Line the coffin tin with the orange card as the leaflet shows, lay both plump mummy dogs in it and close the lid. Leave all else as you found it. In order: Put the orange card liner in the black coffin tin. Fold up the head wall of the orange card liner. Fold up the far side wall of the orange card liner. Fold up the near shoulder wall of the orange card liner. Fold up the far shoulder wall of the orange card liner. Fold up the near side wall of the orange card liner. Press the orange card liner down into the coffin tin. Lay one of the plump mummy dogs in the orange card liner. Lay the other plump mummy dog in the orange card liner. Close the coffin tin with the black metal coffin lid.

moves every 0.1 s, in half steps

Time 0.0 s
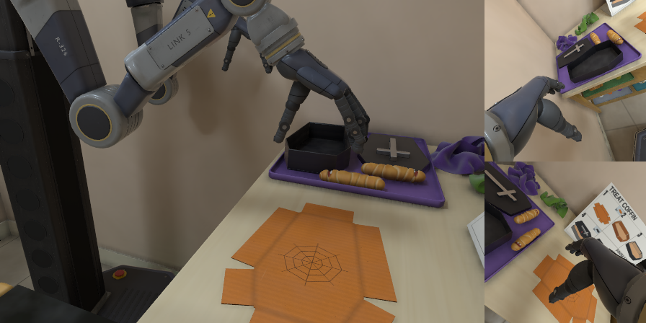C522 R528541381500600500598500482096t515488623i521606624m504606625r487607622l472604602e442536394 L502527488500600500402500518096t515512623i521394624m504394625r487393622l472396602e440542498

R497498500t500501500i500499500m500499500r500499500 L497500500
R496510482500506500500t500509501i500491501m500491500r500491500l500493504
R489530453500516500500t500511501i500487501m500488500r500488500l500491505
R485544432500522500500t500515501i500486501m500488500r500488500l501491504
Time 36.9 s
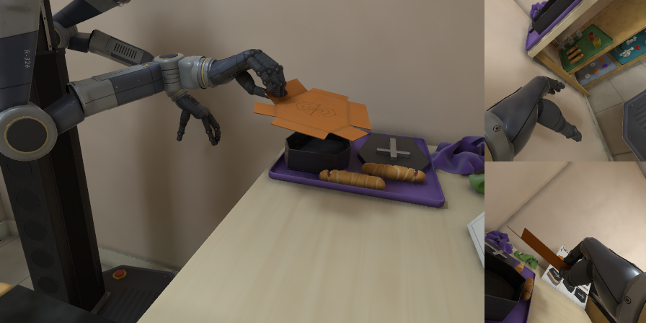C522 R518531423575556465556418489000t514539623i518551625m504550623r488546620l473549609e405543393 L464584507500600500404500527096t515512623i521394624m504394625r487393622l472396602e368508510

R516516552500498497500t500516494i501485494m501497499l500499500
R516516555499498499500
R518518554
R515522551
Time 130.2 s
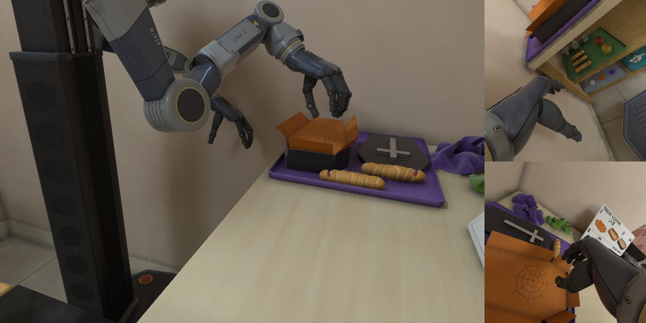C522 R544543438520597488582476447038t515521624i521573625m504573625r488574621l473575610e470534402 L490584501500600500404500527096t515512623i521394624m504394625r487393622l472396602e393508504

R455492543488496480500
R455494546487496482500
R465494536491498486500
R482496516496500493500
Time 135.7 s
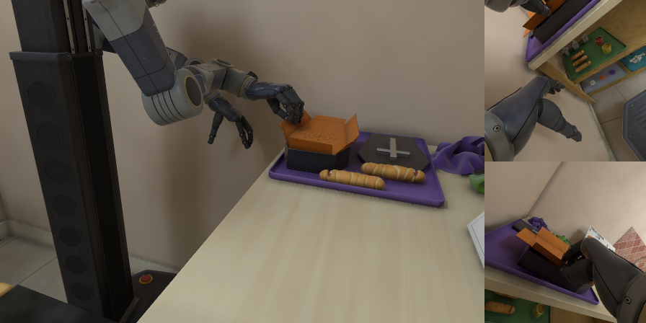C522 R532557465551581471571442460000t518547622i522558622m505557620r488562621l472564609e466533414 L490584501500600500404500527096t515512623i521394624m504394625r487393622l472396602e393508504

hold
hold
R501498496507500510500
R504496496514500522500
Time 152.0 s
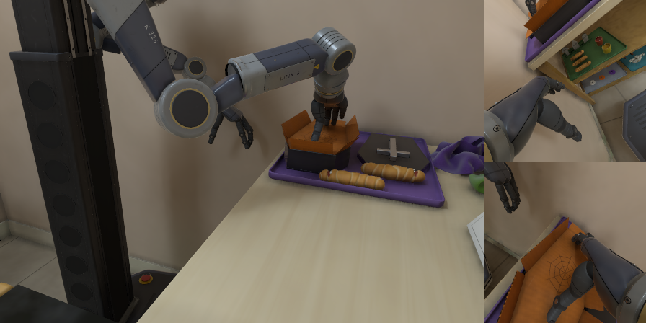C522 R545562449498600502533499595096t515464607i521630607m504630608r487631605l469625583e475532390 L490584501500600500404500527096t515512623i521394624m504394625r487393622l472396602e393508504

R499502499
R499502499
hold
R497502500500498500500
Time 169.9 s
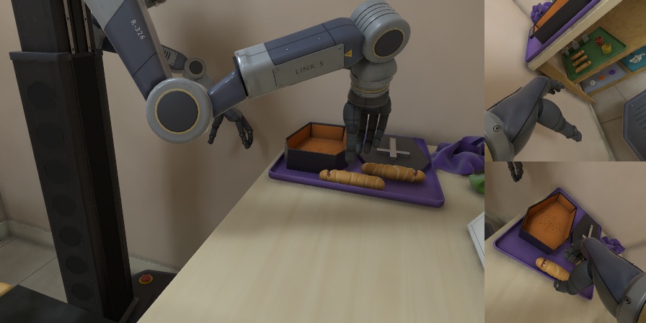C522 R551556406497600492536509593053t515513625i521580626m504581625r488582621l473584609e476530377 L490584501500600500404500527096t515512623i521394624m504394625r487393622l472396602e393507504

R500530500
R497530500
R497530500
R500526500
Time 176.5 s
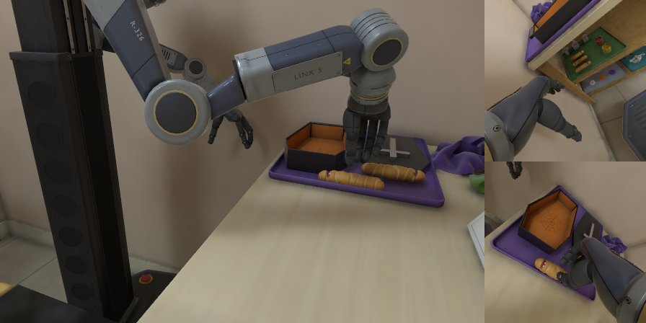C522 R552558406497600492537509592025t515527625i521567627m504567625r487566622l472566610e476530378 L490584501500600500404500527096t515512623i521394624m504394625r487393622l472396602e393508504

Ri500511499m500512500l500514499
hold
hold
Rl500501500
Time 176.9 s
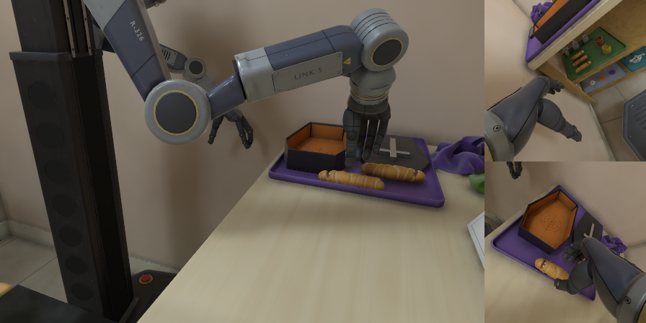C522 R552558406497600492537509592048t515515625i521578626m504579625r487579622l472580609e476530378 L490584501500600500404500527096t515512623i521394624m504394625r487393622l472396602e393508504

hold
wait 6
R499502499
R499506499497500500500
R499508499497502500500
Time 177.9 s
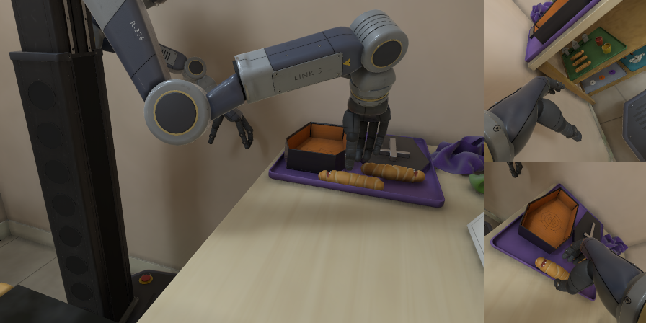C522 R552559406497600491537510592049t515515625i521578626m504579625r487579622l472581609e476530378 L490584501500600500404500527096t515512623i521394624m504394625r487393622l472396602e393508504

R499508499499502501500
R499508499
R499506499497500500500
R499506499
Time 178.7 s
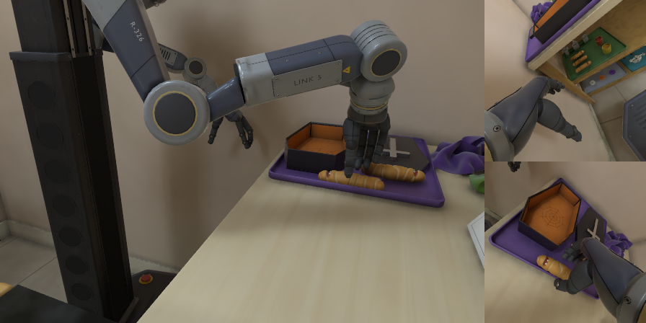C522 R552563405495599489539512591049t515515625i521578626m504579625r487579622l472581609e475531378 L490584501500600500404500527096t515512623i521394624m504394625r487393622l472396602e393508504

R497510500
R499510499
R499512499
R500512500
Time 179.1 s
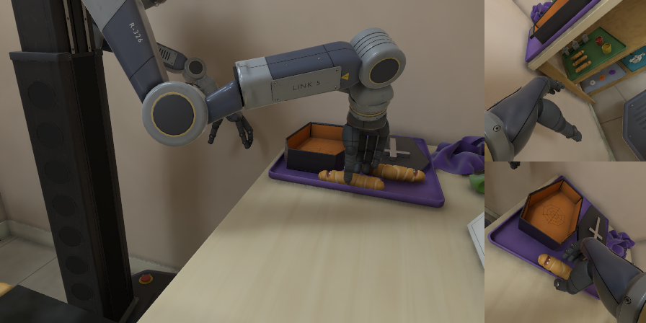C522 R552566405495599489539512591049t515515625i521578626m504579625r487579622l472581609e475531378 L490584501500600500404500527096t515512623i521394624m504394625r487393622l472396602e393508504

R500510500
hold
hold
hold
R497500500
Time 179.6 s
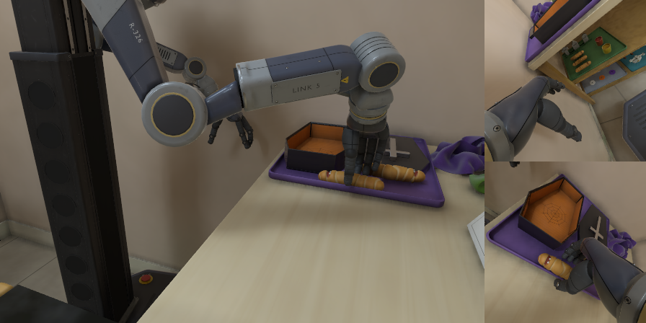C522 R552567405495599489539512591049t515515625i521578626m504579625r487579622l472581609e474531378 L490584501500600500404500527096t515512623i521394624m504394625r487393622l472396602e393508504

R497502500
R497504500499500499500
R497504500
R497504500
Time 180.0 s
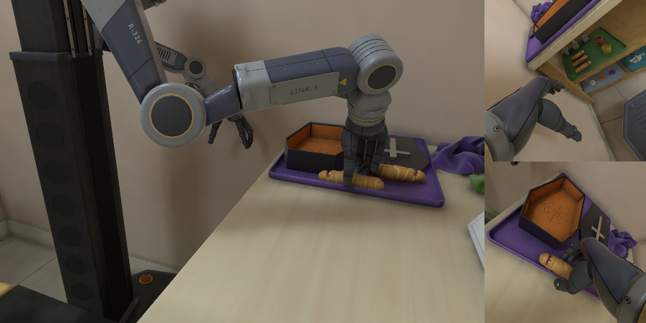C522 R552568405495599488539512591049t515515625i521578626m504579625r487579622l472581609e474532378 L490584501500600500404500527096t515512623i521394624m504394625r487393622l472396602e393508504

R497504500
R497504500
R497504500
hold
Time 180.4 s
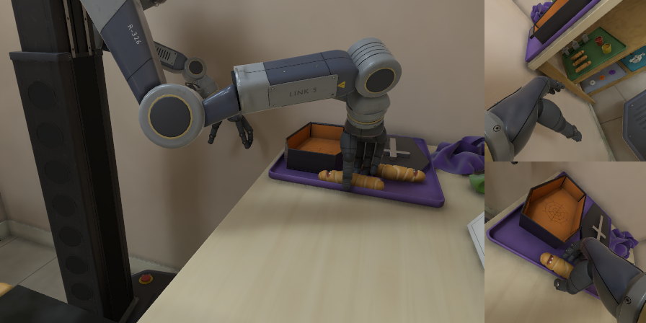C522 R552569405495599488539512591049t515515625i521578626m504579625r487579622l472581609e473532379 L490584501500600500404500527096t515512623i521394624m504394625r487393622l472396602e393508504

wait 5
R497500500t500506500i500494500m500495500r500495500l500494500
R497502500
Rt500506500i500494500m500495500r500495500l500494500
Rt500505500i500494500m500495500r500495500l500494500
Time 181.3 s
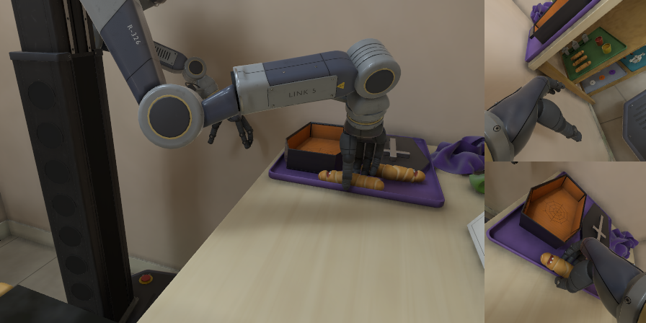C522 R551569405496599489539512591038t515520625i521573626m504574625r487575622l472575609e473532379 L490584501500600500404500527096t515512623i521394624m504394625r487393622l472396602e393508504

Rt500505500i500494500m500495500r500495500l500495500
Rt500505500i500494500m500495500r500495500l500495500
Rt500500499i500499499m500495500r500495500l500495500
Rt500503499i500497499m500499500r500493500l500495500
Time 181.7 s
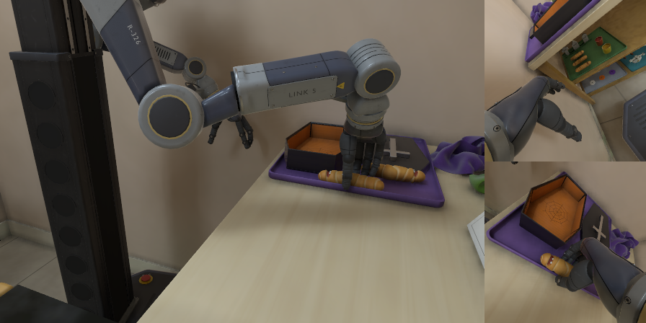C522 R551569405495599489539512591032t515522625i521569626m504570625r487570622l472570609e473532379 L490584501500600500404500527096t515512623i521394624m504394625r487393622l472396602e393508504

Rt500508498i500495499
Rt501514498i500493499m500499499r500498499
Rt501516497i499492499m500497499r500497499
hold
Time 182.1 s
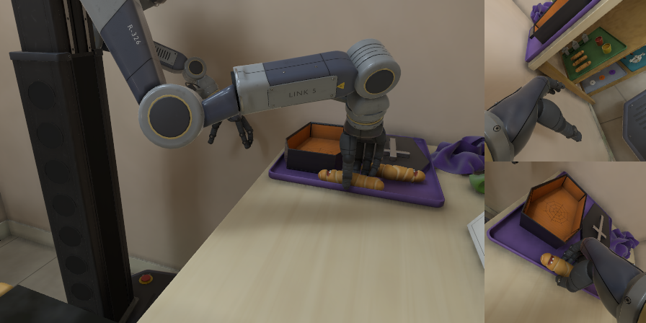C522 R551569405495599488539513591030t515523624i521567626m504569625r487568622l472566609e473532379 L490584501500600500404500527096t515512623i521394624m504394625r487393622l472396602e393508504

Rr501497499
R500500500
Ri500493498
Rr500498499
hold
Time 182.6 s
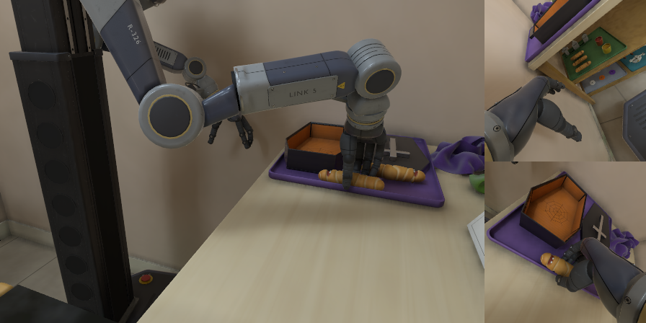C522 R551569405495599488539513591029t515524624i521567626m504568625r488568622l472566609e473532379 L490584501500600500404500527096t515512623i521394624m504394625r487393622l472396602e393508504

R497494500
R497490500
R499486501
R499484501
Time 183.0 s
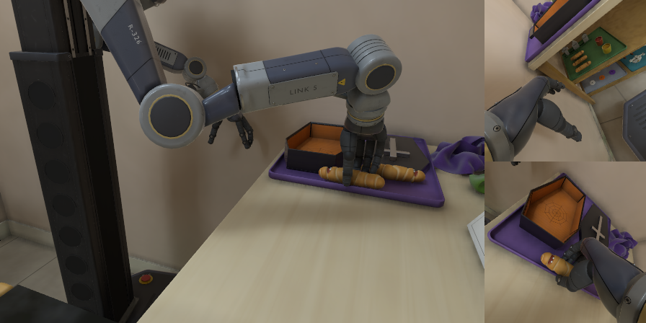C522 R551567405495599488539512591029t516524624i521568626m504568625r487568621l472566609e473532379 L490584501500600500404500527096t515512623i521394624m504394625r487393622l472396602e393508504

R497486500
R499486499
R499480499
R497474500
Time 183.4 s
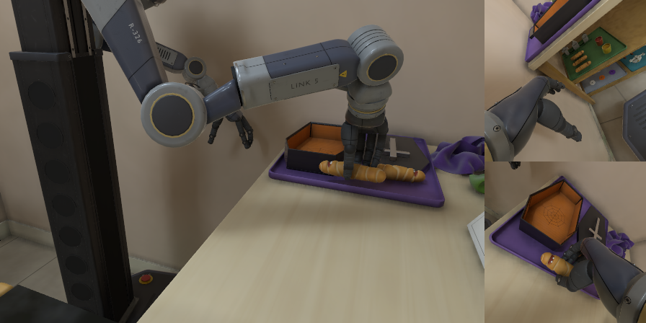C522 R551564405496599488539512591029t516524624i521568626m504568625r487568621l472566609e474531378 L490584501500600500404500527096t515512623i521394624m504394625r487393622l472396602e393507504

R497470500
R497470500
R497470500
R497470500500498500500
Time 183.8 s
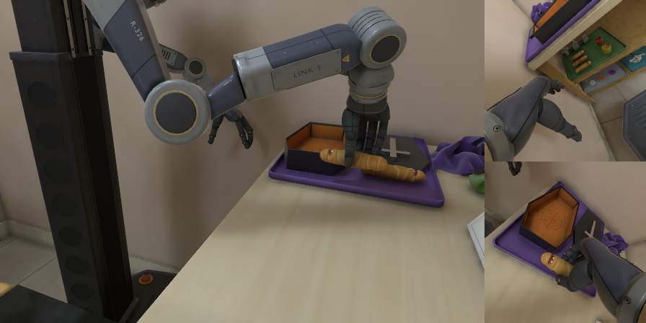C522 R551557405496599488539512591029t516524624i521568626m504568625r487568621l472566609e476530378 L490584501500600500404500527096t515512623i521394624m504394625r487393622l472396602e393507504

R500470500
R500474503
R499482501
hold
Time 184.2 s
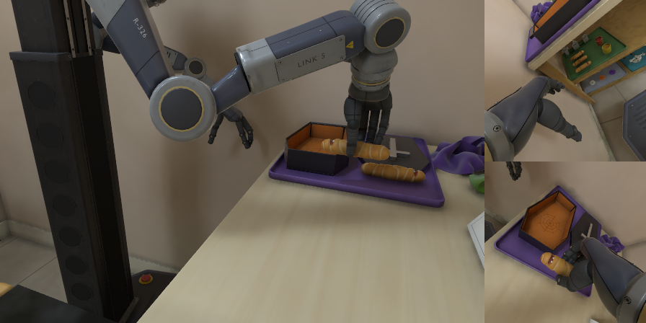C522 R551553405496599488538512592029t516524624i521568626m504568625r487568621l472566609e478529378 L490584501500600500404500527096t515512623i521394624m504394625r487393622l472396602e393507504

hold
hold
R497498506500506500500
R496496510500512500500
R495496514500516500500
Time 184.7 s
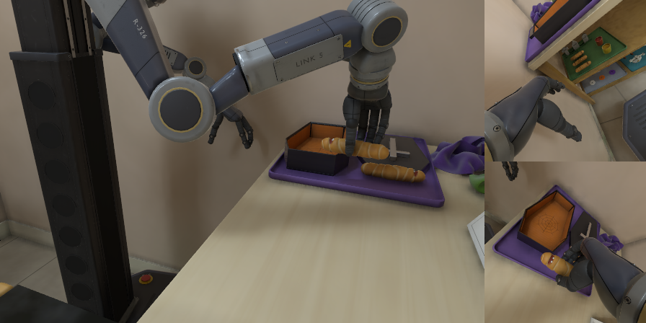C522 R551553406495599489542512590029t516524624i521568626m504568625r487568621l472566609e477530378 L490584501500600500404500527096t515512623i521394624m504394625r487393622l472396602e393507504

R495496514501518499500t499513497i500492498r500499500
R493496516501520499500
R495496517500520500500
R492494520500522500500
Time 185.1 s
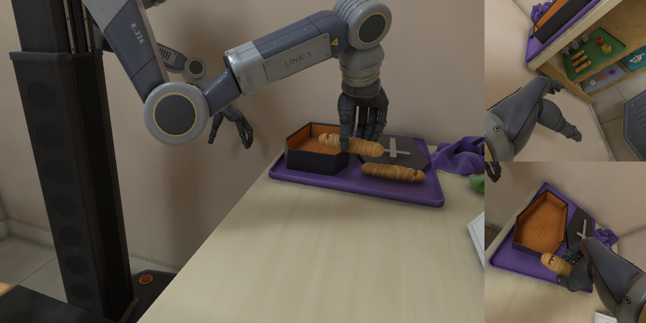C522 R550552410494599490555512583029t515524624i521567626m504568625r487569622l472566609e474532380 L490584501500600500404500527096t515512623i521394624m504394625r487393622l472396602e393507504

R492494520500524500500
R492494523500524500500
R492494523500526500500
R490492521500526500500
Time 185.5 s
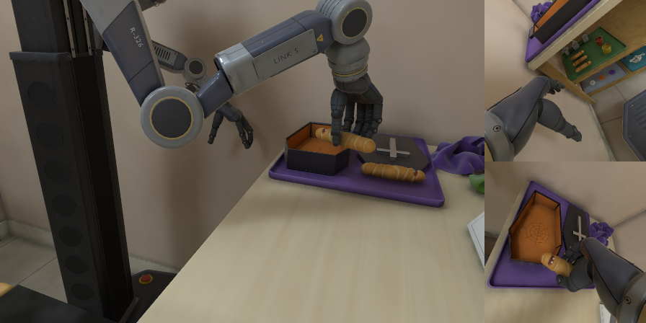C522 R549551415492599491569512571029t515524624i521567626m504568625r487569622l472566609e472533383 L490584501500600500404500527096t515512623i521394624m504394625r487393622l472396602e393508504

R490494521500526500500
R492494523500528500500
R492494523500530500500
R490494524500530500500
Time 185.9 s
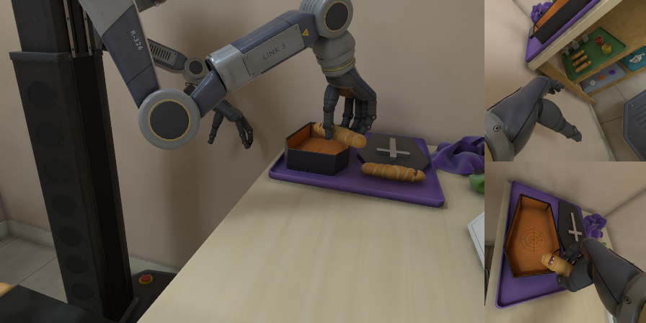C522 R547550419490599493581512557029t515524624i521567626m504568625r487569622l472566609e470535385 L490584501500600500404500527096t515512623i521394624m504394625r487393622l472396602e393508504

R489494526500528500500t501513497r500497499
R490496524499528499500
R490500524499530499500
R489502526500530500500
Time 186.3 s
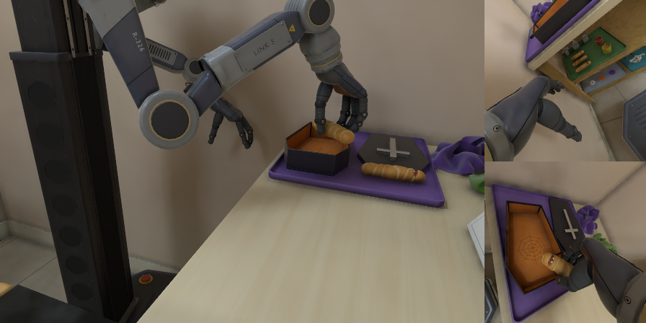C522 R545550425489599495593512535029t515524624i521567626m504568625r487568621l472566609e468536388 L490584501500600500404500527096t515512623i521394624m504394625r487393622l472396602e393508504

R489504526500530500500
R489504526500530500500
R488504527500528500500
R489504526500528500500
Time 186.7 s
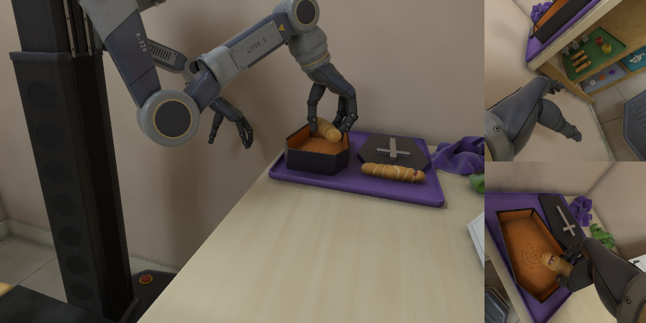C522 R543551431488599498598512513029t515524624i521567626m504568625r487568621l472566609e467536392 L490584501500600500404500527096t515512623i521394624m504394625r487393622l472396602e393508504

R490504524500528500500
R490502524500526500500
R490502524500526500500
R490504521500524500500
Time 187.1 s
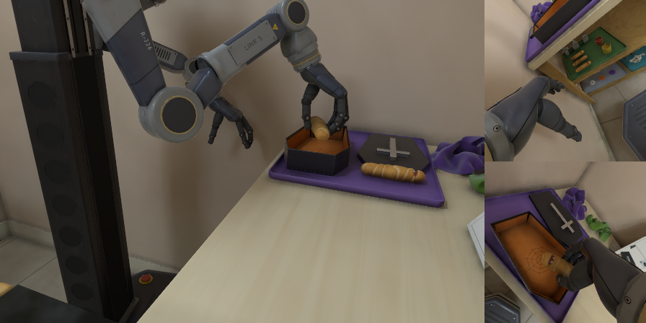C522 R542552437488599501599512493029t515524624i521567626m504568625r487568621l472566609e468536395 L490584501500600500404500527096t515512623i521394624m504394625r487393622l472396602e393508504

R490504519500524500500
R492502520500522500500
R490502521500520500500
R490502519500520500500
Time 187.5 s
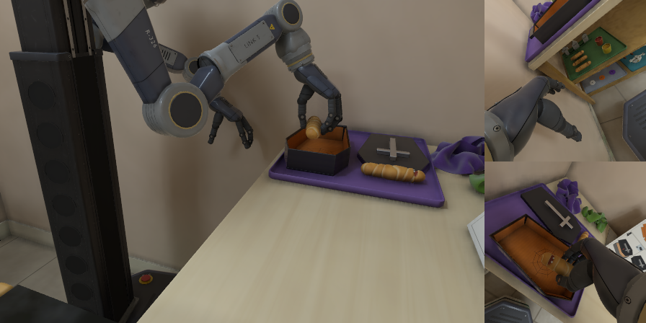C522 R540553442488599503596512476029t515524624i521567626m504568625r487568621l472566609e470535398 L490584501500600500404500527096t515512623i521394624m504394625r487393622l472396602e393508504

R492502514500518500500
R495500514500516500500
R494498511500514500500
hold
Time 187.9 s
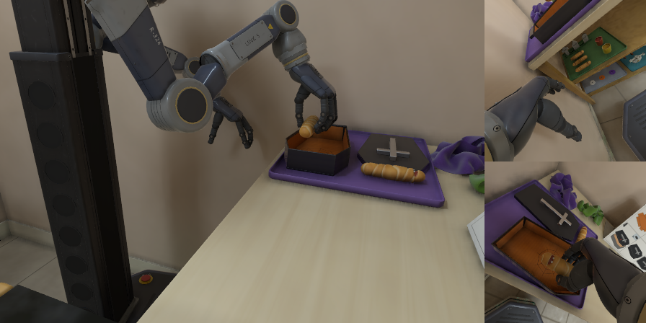C522 R539553445489599504592512464029t515524624i521567626m504568625r487568621l472566609e471534401 L490584501500600500404500527096t515512623i521394624m504394625r487393622l472396602e393508504

R497500500500502500500
hold
R497498500
R497498500
R499504499
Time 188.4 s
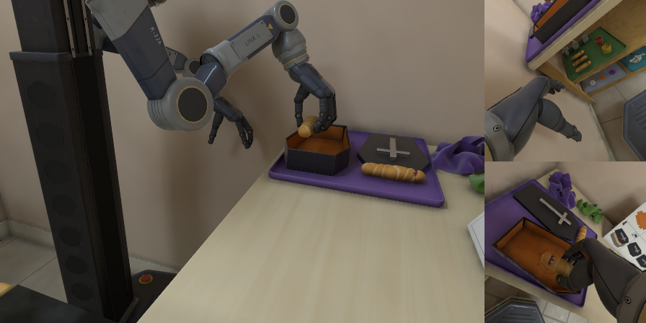C522 R539553445489599504592512463029t515524624i521567626m504568625r487568621l472566609e471533402 L490584501500600500404500527096t515512623i521394624m504394625r487393622l472396602e393508504

R499508499
R499510499
R499510499
R499510499
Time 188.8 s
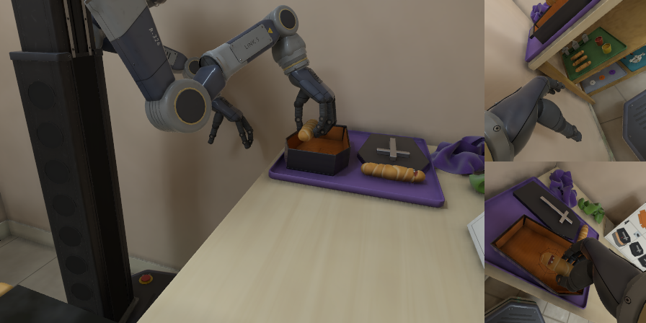C522 R539556445488599504592512463029t515524624i521567626m504568625r487568621l472566609e470534401 L490584501500600500404500527096t515512623i521394624m504394625r487393622l472396602e393508504

R500510497
R497510497
R497510497501500499500
R499510499
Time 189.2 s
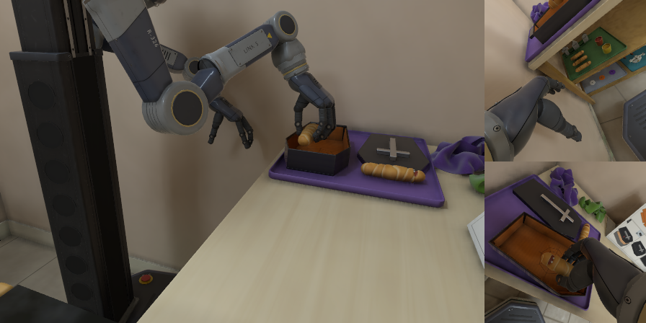C522 R539559445489599505592512463029t515524624i521567626m504568625r487568621l472566609e469535401 L490584501500600500404500527096t515512623i521394624m504394625r487393622l472396602e393508504

R499510499
R499508499
R499508499
R499510499
